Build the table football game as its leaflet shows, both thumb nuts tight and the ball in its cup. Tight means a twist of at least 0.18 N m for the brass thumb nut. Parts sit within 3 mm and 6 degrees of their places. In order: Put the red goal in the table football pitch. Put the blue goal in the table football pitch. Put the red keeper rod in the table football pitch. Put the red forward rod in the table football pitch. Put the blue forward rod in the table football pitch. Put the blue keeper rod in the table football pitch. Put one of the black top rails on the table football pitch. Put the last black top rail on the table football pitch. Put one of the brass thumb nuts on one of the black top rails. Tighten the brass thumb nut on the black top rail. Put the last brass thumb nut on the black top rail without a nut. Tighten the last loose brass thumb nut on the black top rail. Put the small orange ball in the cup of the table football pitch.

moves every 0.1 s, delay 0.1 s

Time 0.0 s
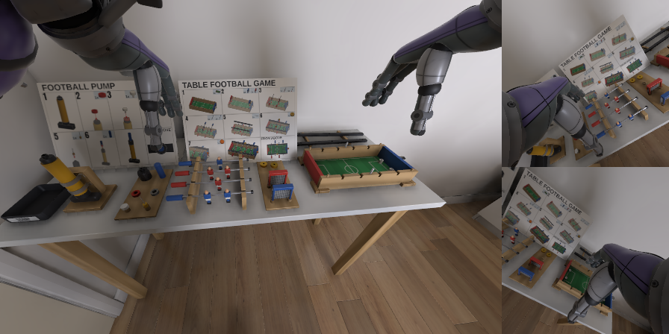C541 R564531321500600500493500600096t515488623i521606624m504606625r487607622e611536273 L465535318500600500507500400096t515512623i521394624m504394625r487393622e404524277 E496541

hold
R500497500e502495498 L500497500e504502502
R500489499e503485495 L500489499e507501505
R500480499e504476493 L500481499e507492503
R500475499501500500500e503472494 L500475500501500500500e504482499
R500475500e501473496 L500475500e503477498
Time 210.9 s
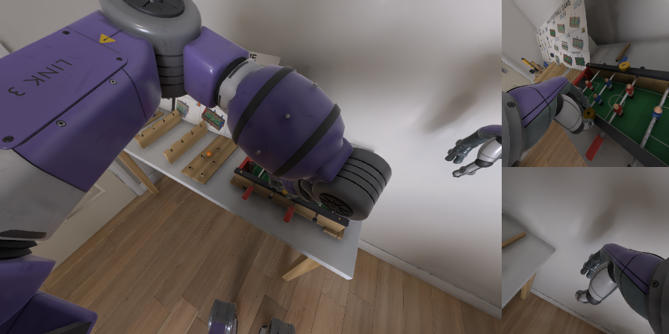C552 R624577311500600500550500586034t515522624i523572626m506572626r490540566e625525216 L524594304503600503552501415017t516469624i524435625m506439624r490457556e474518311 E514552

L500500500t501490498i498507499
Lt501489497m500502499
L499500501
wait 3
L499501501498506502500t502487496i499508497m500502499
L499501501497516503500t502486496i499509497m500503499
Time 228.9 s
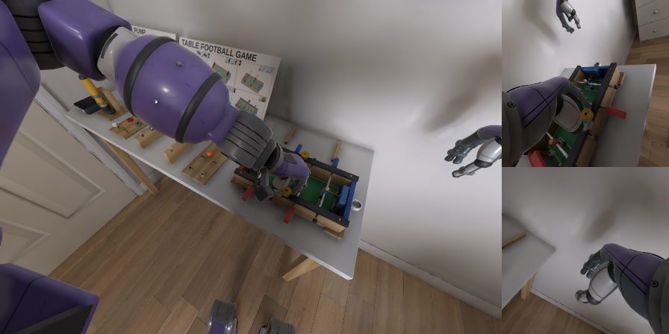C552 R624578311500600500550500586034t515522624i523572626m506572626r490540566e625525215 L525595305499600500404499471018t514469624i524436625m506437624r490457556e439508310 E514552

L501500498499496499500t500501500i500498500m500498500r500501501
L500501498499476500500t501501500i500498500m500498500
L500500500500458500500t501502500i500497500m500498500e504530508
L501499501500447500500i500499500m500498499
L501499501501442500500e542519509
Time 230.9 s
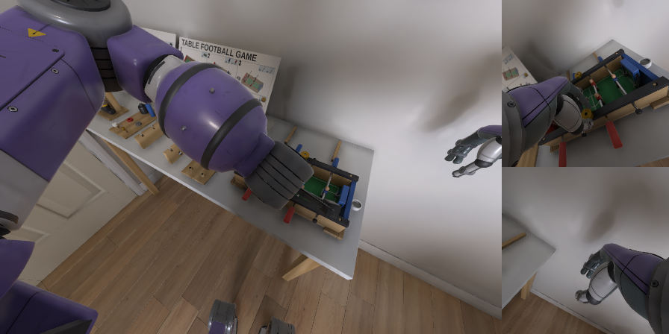C552 R624578311500600500550500586034t515522624i523572626m506572626r490540566e625525216 L525595304500600500449500414016t514468623i524437624m505437624r490460561e452517314 E514552

L500500500499557500500t505466484i498517494m501515493e467478490
L500499500499550499500t503482494i498509497m501508497r500500499
L501499499499535499500t500501500i499500500m499500500r500501502e496480494
Li499499500m499500500r500501502
L501500499500496500500t500501500i500498500m499499500
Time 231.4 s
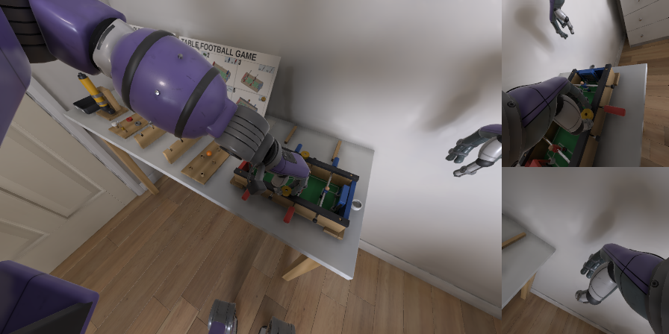C552 R624577311500600500550500586034t515522624i523572626m506572626r490540566e625525215 L525594304500600500402500478019t513470624i524436625m505436624r490460560e438506310 E514552

L500501499500476500500t501501500i500498500m500498500
L500501499500457500500i500497500m500498500
L500500500500446500500i500498500m500498500e522530509
L501499501501443499500m500499499e539520509
L501499501501441499500i500501500m500500499e550515507
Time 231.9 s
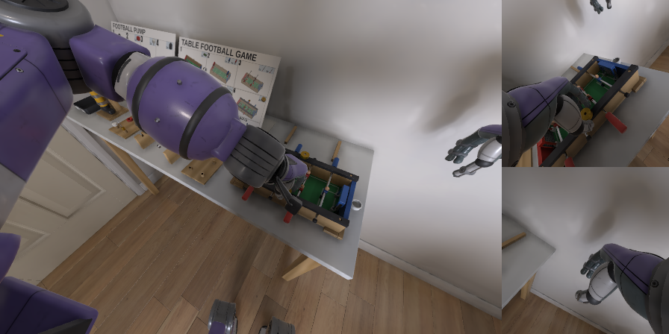C552 R624577311500600500550500586034t515522624i523572626m506572626r490540566e625525216 L525595304499600499433499426023t514471624i524433625m505433625r490460560e440517313 E514552

L500500500501442500500t500503500r500500502e558509502
L500499500501442501500i500500501m501500501r500500503
L501499500501442501500e549515496
L500500500501449501500t501497500i500504500m502502501r500500504e540511494
L500500500501463501500t501496501i500505500m501504501e529499494
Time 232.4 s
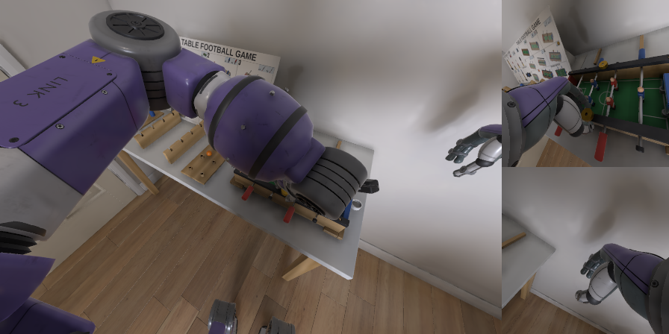C552 R624577311500600500550500586034t515522624i523572626m506572626r490540566e625525216 L525594304501600499528499404026t514474624i524433626m505433625r490460563e466524313 E514552

hold
L499499500501504500500t500500501i499500500m500503500
L499500500500524500500t502486496i498508498m500506497r500500499
L500500500500542500500t503472489i498515495m499512494r500500497
L500500501500553500500t503472488i498516494m499512494
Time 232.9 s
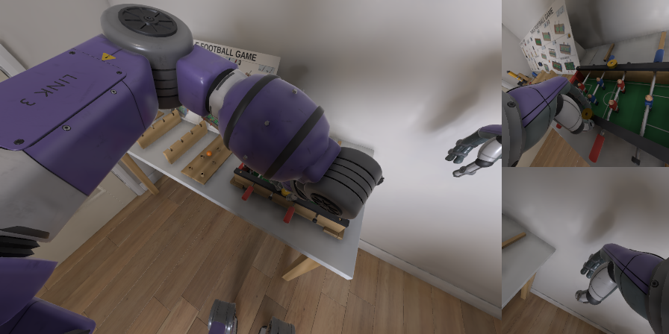C552 R624577311500600500550500586034t515522624i523572626m506572626r490540566e625525216 L525594304500600500528500404019t515470624i523436626m506437625r490460565e470523312 E514552

L500499501500557500500t502474490m500512495r500500497
L501499500500558500500t503477492i498515496m500510497r500500497e448485501
L501499499500558499500t503478492m500508497
L501499499500557499500t504479493i498512496m500507497r500499497e454484492
L501500498499556500500t504484495i498510497m500505498r500499497
